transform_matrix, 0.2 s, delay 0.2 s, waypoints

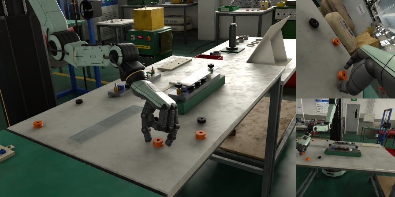R 791 -81 21, 12 -32 -94, 98 16 7, 27, tips 18 24 148, 20 89 150, 8 52 90, -13 48 79. Base. Camera 1269 -639 435, -63 69 -37, 76 65 -6
matrix: -0.130 0.985 0.117 0.791 0.934 0.161 -0.320 -0.081 -0.333 0.068 -0.940 0.021; gripper: 0.027; thumb: 0.018 0.024 0.148; index: 0.020 0.089 0.150; middle: 0.008 0.052 0.090; ring: -0.013 0.048 0.079
base: 0.000 0.000 0.000

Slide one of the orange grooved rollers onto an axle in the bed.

matrix: -0.130 0.985 0.117 0.791 0.934 0.161 -0.319 -0.082 -0.333 0.068 -0.941 0.020; gripper: 0.019; thumb: 0.019 0.029 0.149; index: 0.020 0.083 0.150
base: 0.001 0.000 0.000
